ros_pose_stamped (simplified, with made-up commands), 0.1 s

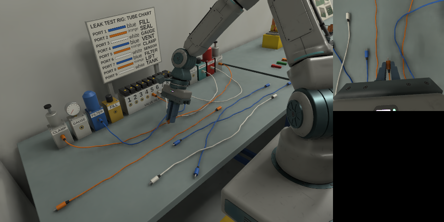R 495 90 902, -1 43 -90, 100 0 -1, 12. Base. Camera -41 506 1353, 68 -51 -52, -65 -75 -12
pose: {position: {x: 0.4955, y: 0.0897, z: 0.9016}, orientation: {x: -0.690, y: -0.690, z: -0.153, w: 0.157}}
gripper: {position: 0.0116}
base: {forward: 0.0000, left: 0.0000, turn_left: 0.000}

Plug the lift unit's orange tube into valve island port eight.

pose: {position: {x: 0.5145, y: 0.0670, z: 0.9295}, orientation: {x: -0.734, y: -0.643, z: -0.163, w: 0.146}}
gripper: {position: 0.0003}
